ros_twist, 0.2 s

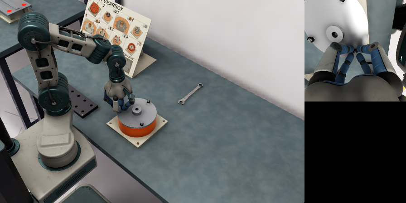R 368 -9 956, 0 0 -100, -55 83 0, 17, tips 0 -18 157, 18 0 157, 0 18 157, -19 0 157. Base. Camera -242 -740 1966, 52 46 -72, 67 -74 0

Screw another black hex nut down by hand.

twist: {linear: {x: 0.002, y: 0.001, z: -0.011}, angular: {x: 0.02, y: 0.01, z: 0.71}}
gripper: {position: 0.016}
thumb: {thumb_x: 0.000, thumb_y: 0.007, thumb_z: 0.001}
index: {index_x: -0.010, index_y: 0.000, index_z: 0.000}
middle: {middle_x: 0.000, middle_y: -0.010, middle_z: 0.001}
ring: {ring_x: 0.014, ring_y: 0.000, ring_z: -0.001}
cmd_vel: {linear: {x: 0.000, y: 0.000}, angular: {z: 0.00}}
